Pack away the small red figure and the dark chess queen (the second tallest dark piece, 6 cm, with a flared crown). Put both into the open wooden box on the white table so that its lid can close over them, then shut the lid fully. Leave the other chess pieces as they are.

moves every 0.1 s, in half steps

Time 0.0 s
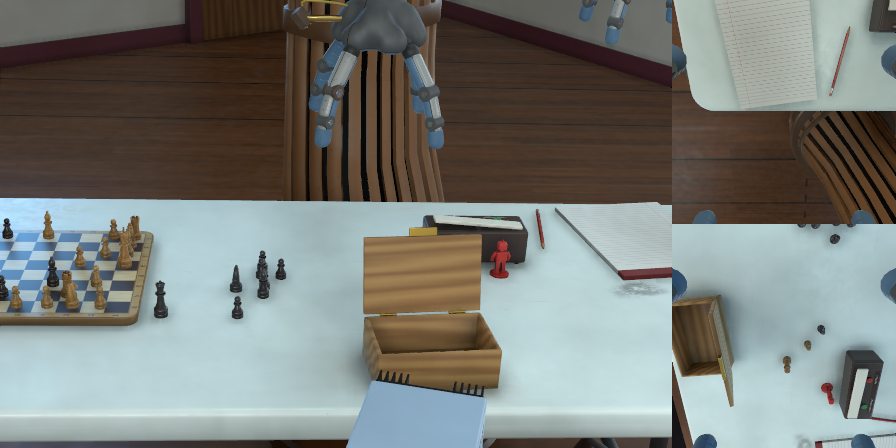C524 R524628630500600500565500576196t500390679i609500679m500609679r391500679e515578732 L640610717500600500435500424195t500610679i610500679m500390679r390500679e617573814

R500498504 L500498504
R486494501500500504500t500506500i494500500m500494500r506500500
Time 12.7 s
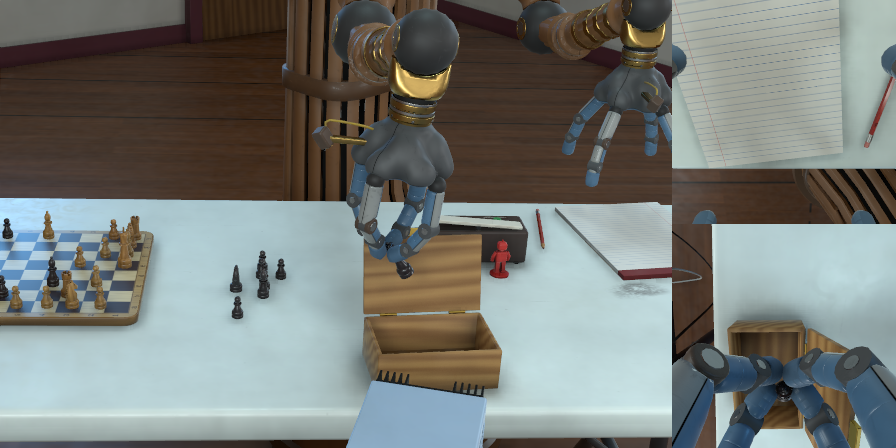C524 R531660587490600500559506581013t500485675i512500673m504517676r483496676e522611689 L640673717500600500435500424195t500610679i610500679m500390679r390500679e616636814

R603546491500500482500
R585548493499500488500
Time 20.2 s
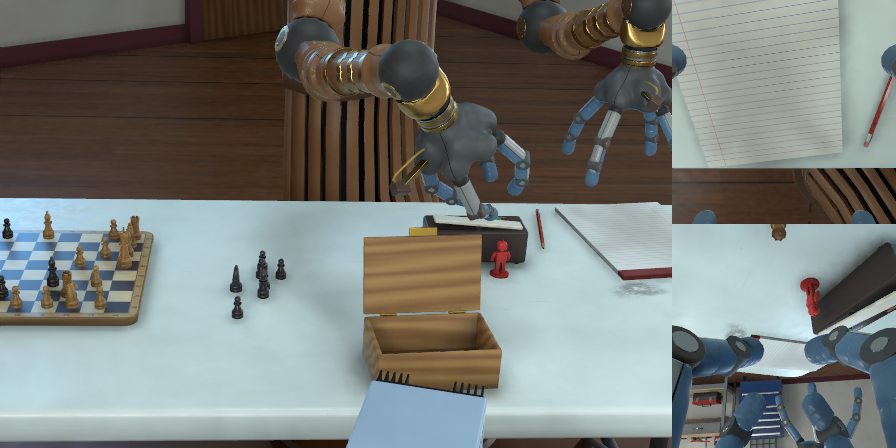C524 R570660642552574542502449586054t500463679i537500679m500537679r463500679e497625709 L640672717500600500435500424195t500610679i610500679m500390679r390500679e617636813

R525572586517482469500e465510529
R520570570512486477500e484506521
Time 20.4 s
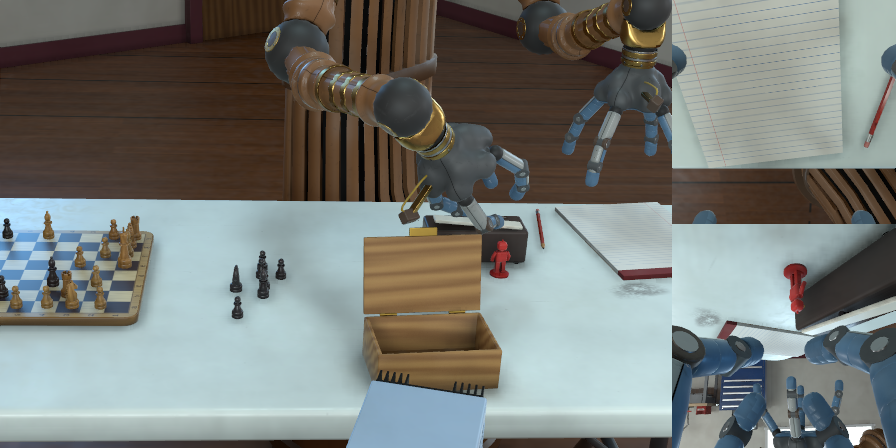C524 R573668652557565550490445583054t500463679i537500679m500537679r463500679e493626713 L640673717500600500435500424195t500610679i610500679m500390679r390500679e617636813

R514556545509492485500e503508512
R510538525505496490500e512506503
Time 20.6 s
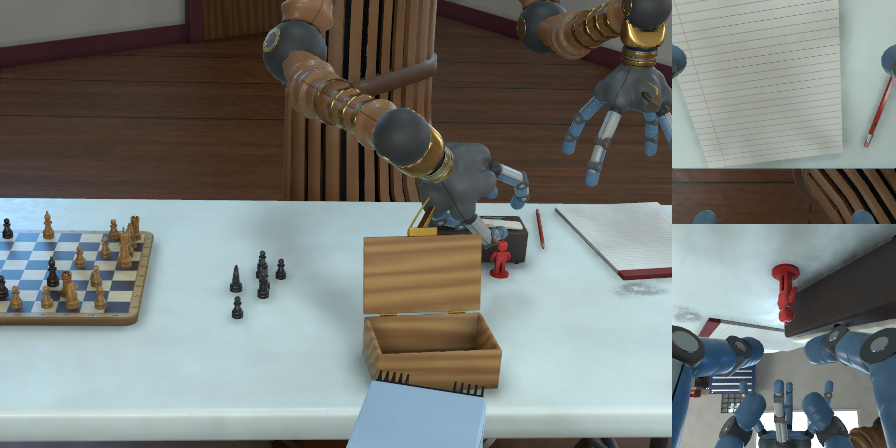C524 R575675658559559555484442580054t500463679i537500679m500537679r463500679e493628715 L640672717500600500435500424195t500610679i610500679m500390679r390500679e617636813

R505518512502498496500
R501504506
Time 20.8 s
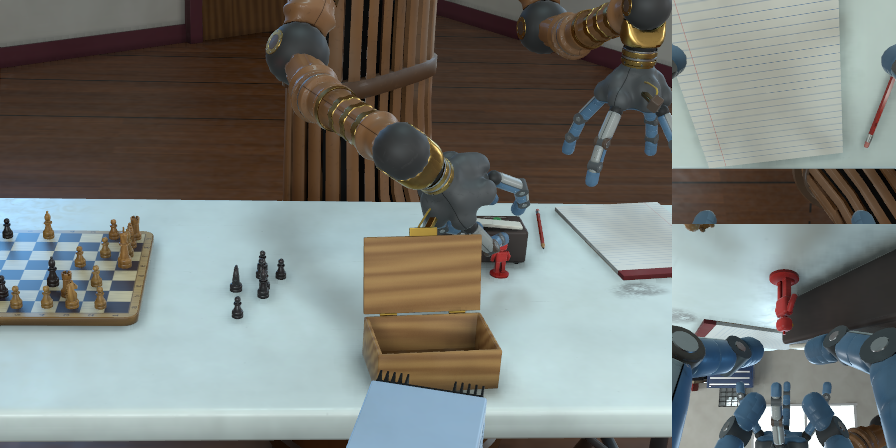C524 R576677659560557556482442579054t500463679i537500679m500537679r463500679e493628716 L640673717500600500435500424195t500610679i610500679m500390679r390500679e617635813

hold
hold
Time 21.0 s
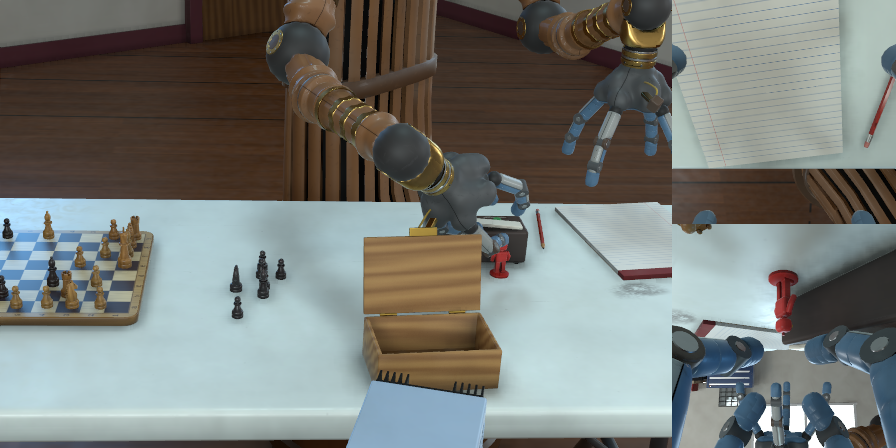C524 R576677659560558556482442579054t500463679i537500679m500537679r463500679e493628716 L640673717500600500435500424195t500610679i610500679m500390679r390500679e617636813

R507510511498504500500
R516524519498508498500
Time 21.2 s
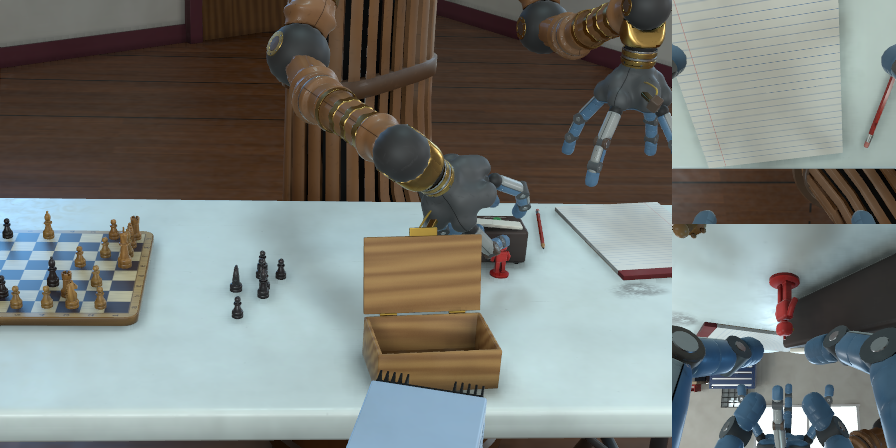C524 R577679660561558554483442580054t500463679i537500679m500537679r463500679e494629717 L640673717500600500435500424195t500610679i610500679m500390679r390500679e616636813

R520530524500508498500
R520530522500508500500
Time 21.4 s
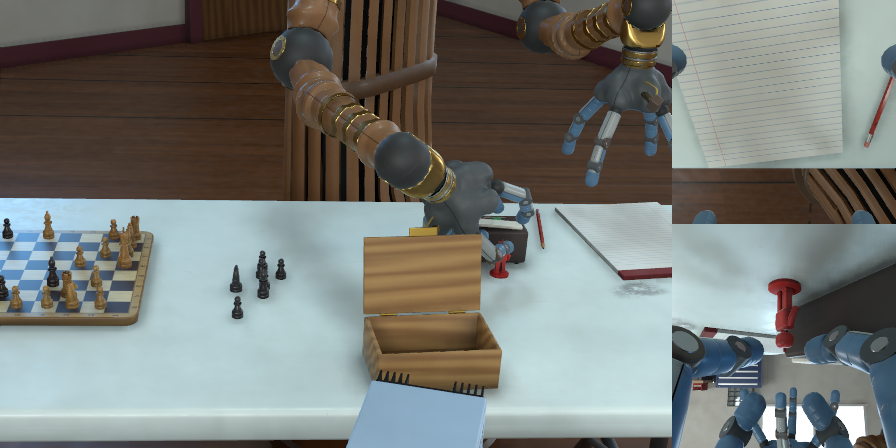C524 R579683662563557553485442580054t500463679i537500679m500537679r463500679e495631721 L640673717500600500435500424195t500610679i610500679m500390679r390500679e617636813

R517524517
R511518513t500503500i498500500m500498500r503500500
